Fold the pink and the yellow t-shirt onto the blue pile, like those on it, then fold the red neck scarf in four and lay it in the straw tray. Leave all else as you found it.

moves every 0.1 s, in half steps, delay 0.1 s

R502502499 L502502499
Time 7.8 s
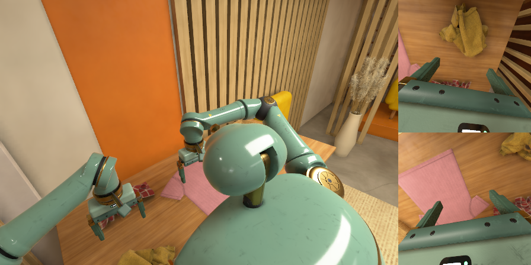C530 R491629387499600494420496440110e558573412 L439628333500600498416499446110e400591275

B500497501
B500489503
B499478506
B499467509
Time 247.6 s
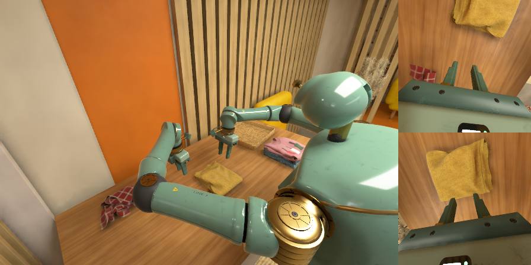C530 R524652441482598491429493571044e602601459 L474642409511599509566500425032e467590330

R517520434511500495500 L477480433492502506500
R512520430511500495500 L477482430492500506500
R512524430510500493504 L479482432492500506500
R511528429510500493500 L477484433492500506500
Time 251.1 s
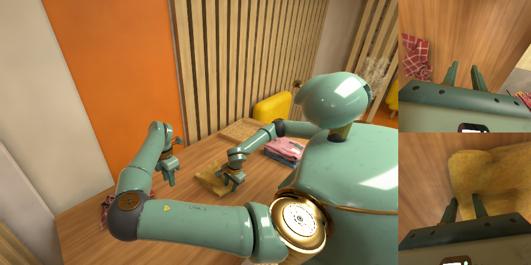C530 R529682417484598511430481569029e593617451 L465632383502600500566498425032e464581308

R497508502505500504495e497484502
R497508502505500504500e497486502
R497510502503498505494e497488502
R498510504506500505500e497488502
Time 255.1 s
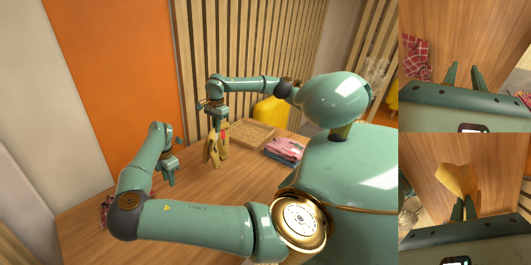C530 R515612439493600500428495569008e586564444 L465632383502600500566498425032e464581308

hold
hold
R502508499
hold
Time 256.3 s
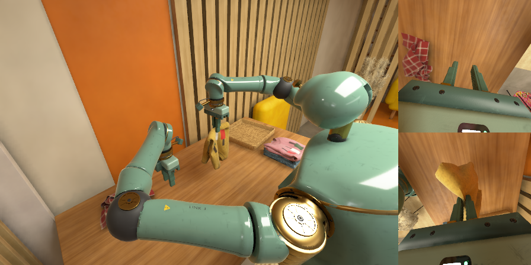C530 R515612439493600500428495570008e586564444 L465632383502600500566498425032e464581308

hold
hold
hold
hold
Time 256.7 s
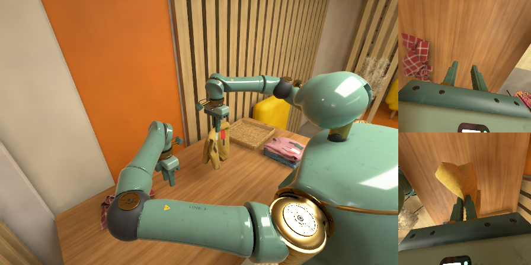C530 R515612439493600500428495570008e586564444 L465632383502600500566498425032e464581308

hold
hold
hold
hold
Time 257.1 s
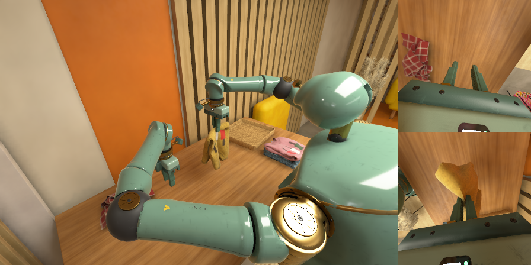C530 R515612439493600500428495570008e586564444 L465632383502600500566498425032e464581308

hold
hold
hold
hold
hold
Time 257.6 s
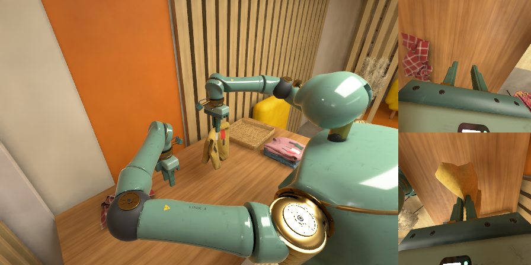C530 R515612439493600500428495570008e586564444 L465632383502600500566498425032e464581308

hold
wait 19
R503508500499504498500
R514506510499516498500
R526504519500526500500
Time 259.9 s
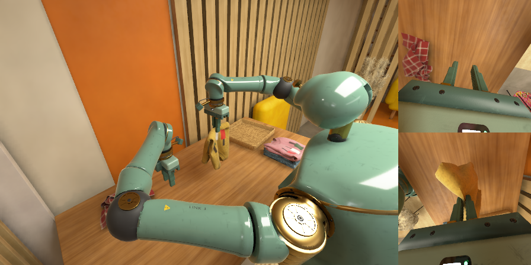C530 R516612439494600500430496572008e587564445 L465632383502600500566498425032e464581308

R529502524500532500500
R529502524500534500500e524506520
R528504522500534500500
R529506521500534500500
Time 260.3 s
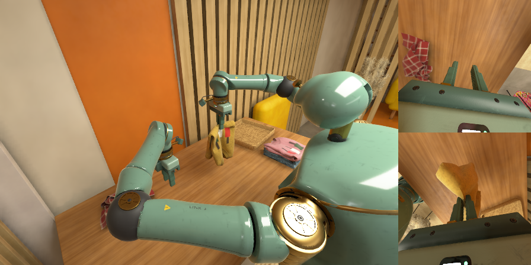C530 R521611444494600501447496585007e592564448 L465632383502600500566498425032e464581308

R529504521502534499500
R529502521502534499500
R528504522499532498500
R528504522499532498500
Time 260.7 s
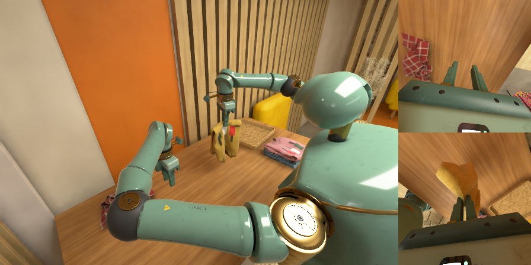C530 R527610448495600503471495596007e598565452 L465632383502600500566498425032e464581308

R528504522500534500500
R528504522500534500500
R529504524500534500500
R529504524500532500500
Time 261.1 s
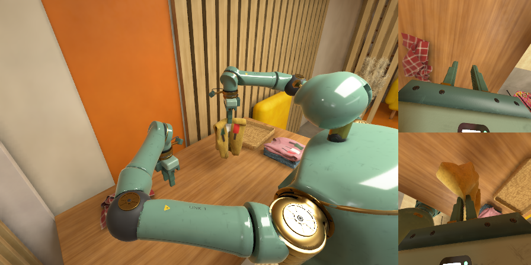C530 R533609453496600504497496600007e604565454 L465632383502600500566498425032e464581308

R528504522500532500500
R528504522500534500500
R528504522500534500500
R528504522502534499500
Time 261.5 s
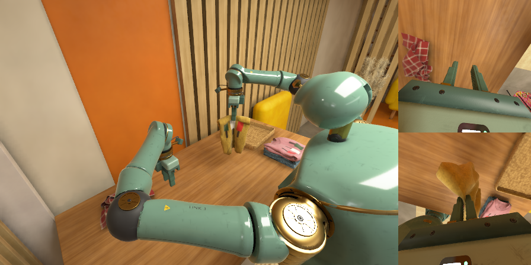C530 R539608459497600505526496596007e611566457 L465632383502600500566498425032e464581308

R529506524500532497500
R529506524499532498500
R529506524500534500500
R529508521500534500500
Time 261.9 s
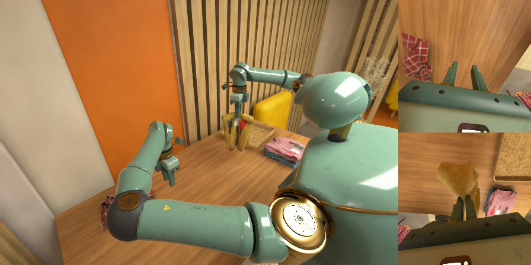C530 R544607464499600505547496588007e615566458 L465632383502600500566498425032e464581308

R529510521500534500500
R529510521500532500500
R529508521500532500500
R529508521500532500500
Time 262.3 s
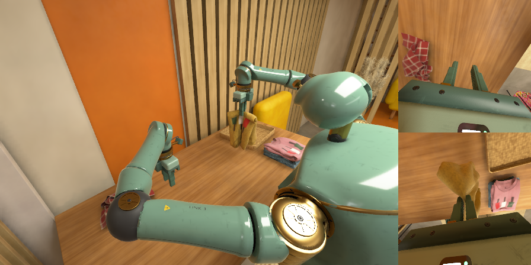C530 R551607469500600505568496573007e621567460 L465632383502600500566498425032e464581308

R531508522501530502500
R531510522501530502500
R531510520500530500500
R531510520500532500500
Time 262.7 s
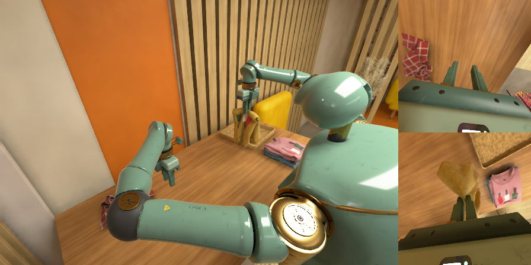C530 R558607475500600506585497552007e628569461 L466632383502600500566498425032e464581308

R531508522501532502500
R529508521501530502500
R529508521501530502500
R531508522498530501500
